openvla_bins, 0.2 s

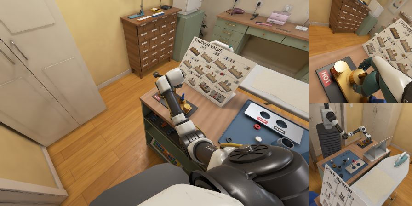R 114 -78 809, -1 64 77, 32 -73 61, 43, tips 15 17 124, 24 76 125, 5 75 125, -10 42 57, -22 42 51. Base. Head -25 50. Camera 643, 0 -63 -77

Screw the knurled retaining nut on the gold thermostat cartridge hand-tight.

128 128 128 128 181 193 74 128 128 128 128 128 128 128 128 128 127 129 127 128 128 128 128 128 128 128 128
